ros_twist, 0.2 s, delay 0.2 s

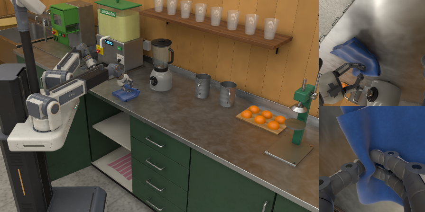R 473 464 945, 39 40 -83, -65 -52 -55, 3, tips 0 -15 146, 12 5 146, -12 5 146. L 247 545 1002, 52 -33 -79, 10 94 -33, 126, tips 0 75 146, 12 -74 147, -12 -74 147. Camera 628 -1809 2073, 2 87 -49, 100 -2 1

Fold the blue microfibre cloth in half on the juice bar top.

right_twist: {linear: {x: 0.005, y: 0.000, z: -0.019}, angular: {x: -0.34, y: 0.31, z: 0.00}}
right_gripper: {position: 0.000}
right_thumb: {thumb_x: 0.000, thumb_y: 0.000, thumb_z: 0.000}
right_index: {index_x: 0.000, index_y: 0.000, index_z: 0.000}
right_middle: {middle_x: 0.000, middle_y: 0.000, middle_z: 0.000}
left_twist: {linear: {x: 0.000, y: 0.000, z: 0.000}, angular: {x: 0.00, y: 0.00, z: 0.00}}
left_gripper: {position: 0.126}
left_thumb: {thumb_x: 0.000, thumb_y: 0.000, thumb_z: 0.000}
left_index: {index_x: 0.000, index_y: 0.000, index_z: 0.000}
left_middle: {middle_x: 0.000, middle_y: 0.000, middle_z: 0.000}
